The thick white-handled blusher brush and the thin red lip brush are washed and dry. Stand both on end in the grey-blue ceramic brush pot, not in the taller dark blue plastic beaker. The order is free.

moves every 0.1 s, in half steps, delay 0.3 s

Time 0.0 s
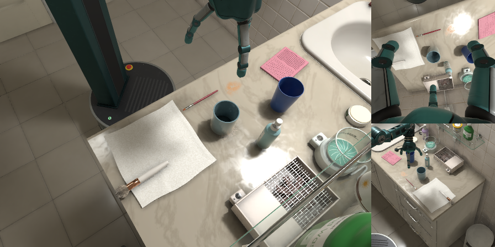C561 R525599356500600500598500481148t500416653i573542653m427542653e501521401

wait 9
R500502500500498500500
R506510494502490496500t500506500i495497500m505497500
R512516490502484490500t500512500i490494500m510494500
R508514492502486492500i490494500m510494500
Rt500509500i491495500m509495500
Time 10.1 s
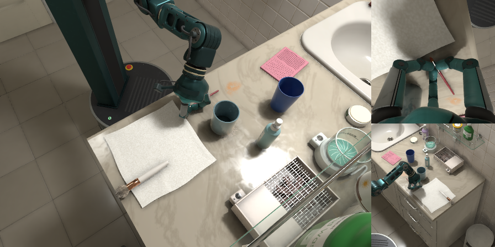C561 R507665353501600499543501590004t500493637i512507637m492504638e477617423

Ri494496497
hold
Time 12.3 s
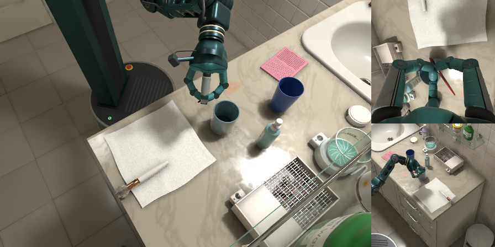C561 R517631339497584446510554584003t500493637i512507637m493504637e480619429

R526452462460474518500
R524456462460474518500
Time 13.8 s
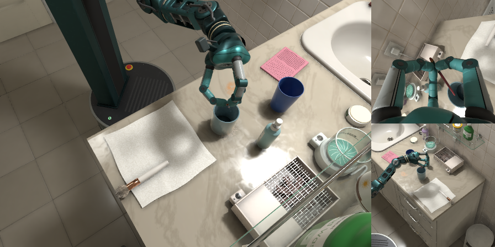C561 R527614323507545411470586541003t500493637i512507637m493504637e476621430

R506566514
R506566516
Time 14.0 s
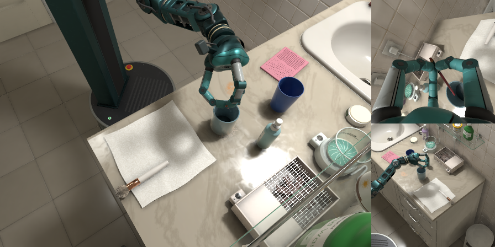C561 R527617324507545411470586541003t500493637i512507637m493504637e476622431

R506556514
R506544510
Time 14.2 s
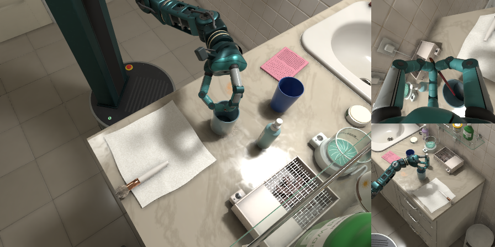C561 R527625325507545411470586541003t500493637i512507637m493504637e475623434

R504532506
R502520504
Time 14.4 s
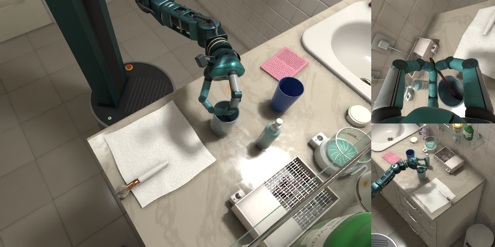C561 R528632327507545411470586541003t500493637i512507637m493504637e474624435

hold
hold
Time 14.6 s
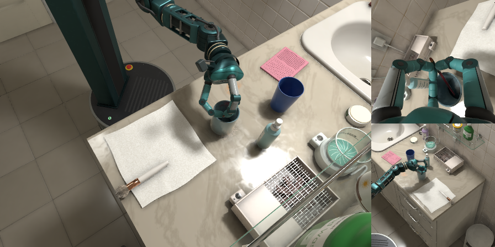C561 R529635328507545411470586541003t500493637i512507637m493504637e475624435

R500500500
hold
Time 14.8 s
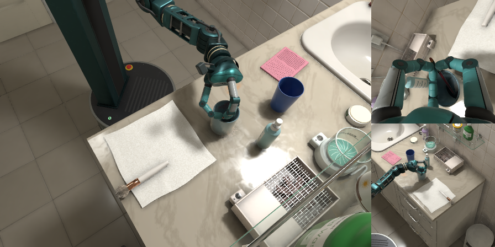C561 R529637328507545411470586541003t500493637i512507637m493504637e475624435

Rt500504497
R500500498t500501498i496498497m503498497
Rt500495499i500500499m497502499
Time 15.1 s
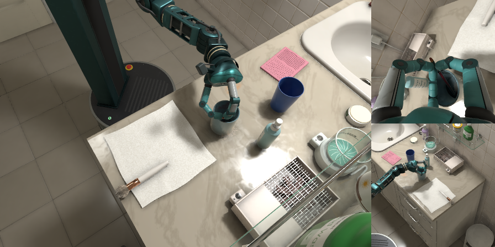C561 R529637328507545411470586541003t500493637i512507637m493504637e475624435

R498498498t500491500i502501500m493504500
R498496498t500491500i503502500m492505500
R498494498
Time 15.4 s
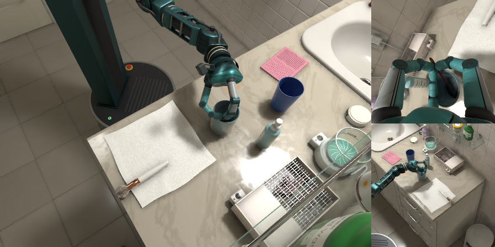C561 R529637328507545411470586541003t500492637i512507637m493504637e475624435

R500494498
R500494500
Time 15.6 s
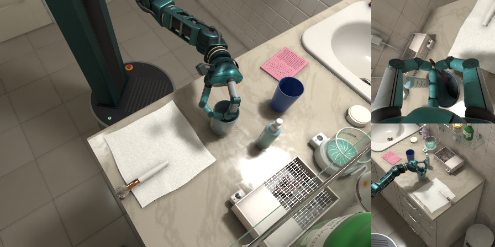C561 R529637328507545411470586541010t500487636i513507636m489506636e475624435

hold
R500494504m501500500
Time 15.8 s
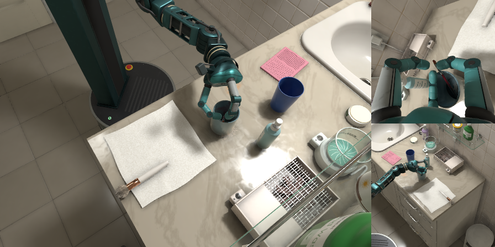C561 R528637328507545411470586541017t500483636i515509636m485508636e475624435

R498490506
R494480508500502500500
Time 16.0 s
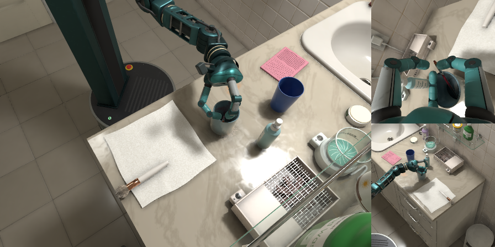C561 R529636328507545411470586541018t500483636i515509636m485509636e475624435

R488472508500508496500
R476464494504516492500
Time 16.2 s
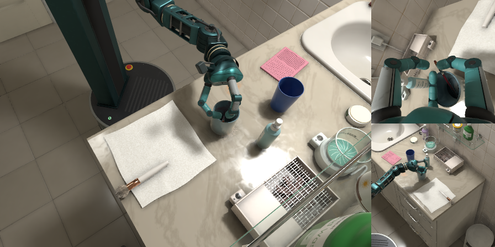C561 R528635328507545411470586541018t500483636i515509636m485509636e474624435

R466462478506522488500
R466468466508522488500
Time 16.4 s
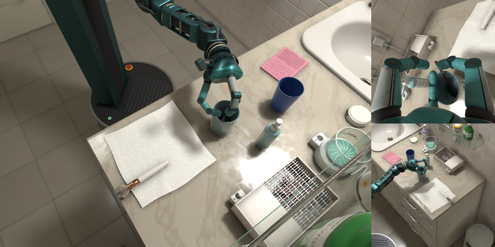C561 R528633329506545411471586541018t500483636i515509636m485508636e474624436

R472482468508518490500
R482490480
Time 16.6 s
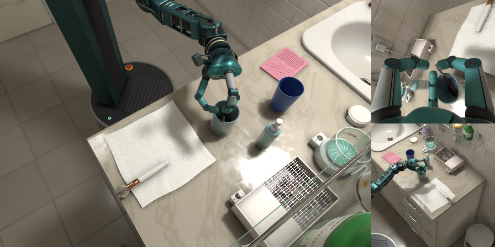C561 R525629328502546411477587544018t500483636i515509636m485508636e474624436

R494496494502504498500
hold
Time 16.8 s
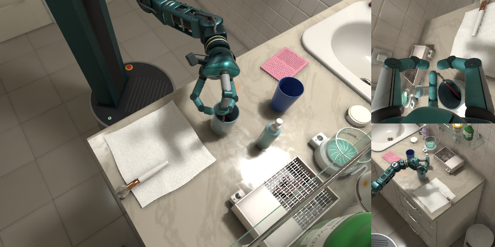C561 R521627324497549413484586548018t500483636i515509636m485508636e476622433

hold
Ri500500501
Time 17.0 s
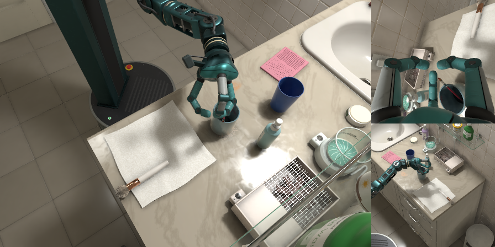C561 R520626323496550413487586550018t500483636i515509636m485508636e477621431

Rt500492507i506504507m493504507
Rt500476516i524514517m475514517
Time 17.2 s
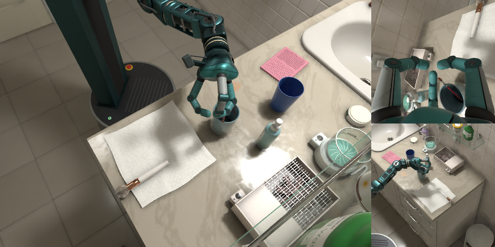C561 R520626323496550414487585550018t500483636i515509636m485508636e477621431

Rt500452518i541524517m458524518
Rt500444509i549528509m450529509
Rt500460501i535520501m465520501
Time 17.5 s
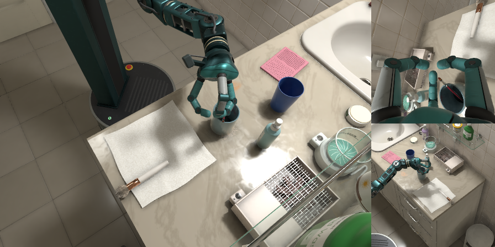C561 R520626323496550414487585550020t500481638i516509638m484509638e477621431

Rt500477497i521512497m479512497
hold
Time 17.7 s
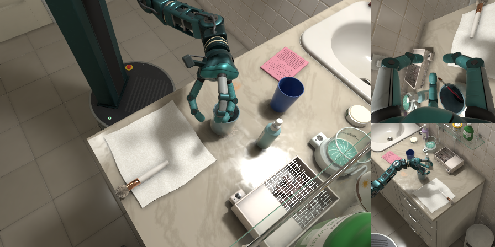C561 R520626323496550414487585550065t500460652i535520652m465520652e477621431

hold
hold
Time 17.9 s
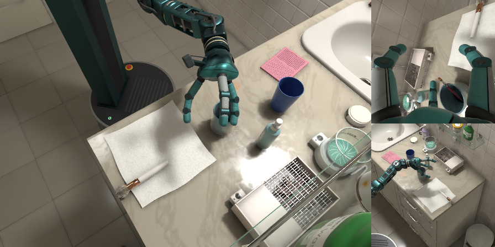C561 R520626323496550414487585550139t500422654i567539654m432539654e477621431

hold
R494488498502502498500t500506500i498499500m502499500
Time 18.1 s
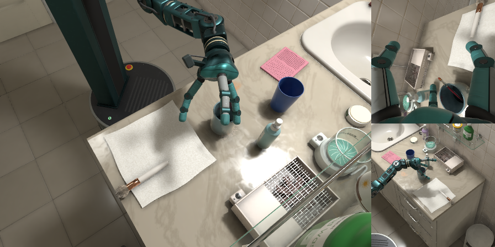C561 R520626323496550414487585550148t500417653i571541653m428542653e477621431

R486474492504508496500t500512500i493496500m507496500
R472458484508514492500t500512500i490494500m510494500
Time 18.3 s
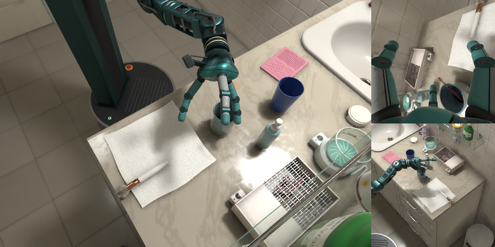C561 R520626323496550414487585550148t500416653i572542653m427542653e477621431

R458450476514520488500t500509499i491495499m509495499
R442444466522528484500t500506499i491495499m509495499
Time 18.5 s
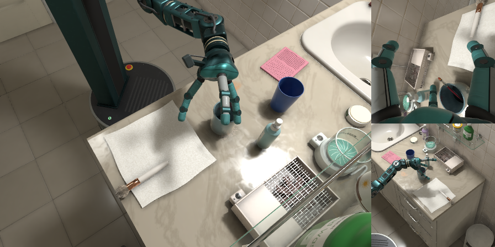C561 R519625323495551414488585551148t500417653i572542653m427542653e477621431

R432440460526532480500t500505500i491495500m509495500
R424442456530530478500t500505500i490494500m510494500
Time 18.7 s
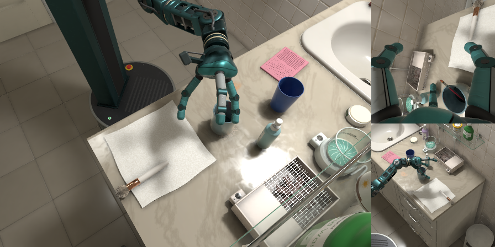C561 R517621321493553415492584553134t500426653i566538653m434538653e478620429

R420446454532528476500t500506500i489494500m510494500
R418448452534526476500t500507500i490494500m510494500
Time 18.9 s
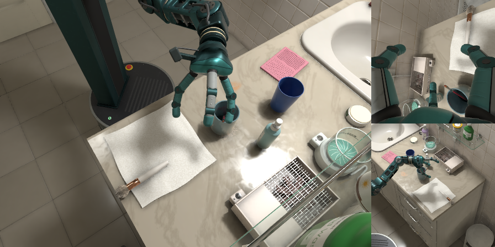C561 R511616318488559420502580559123t500431652i560535652m439535653e479616424

R416452452534522476500t500507500i490494500m510494500
R414458452534516474500t500508500i490494500m510494500
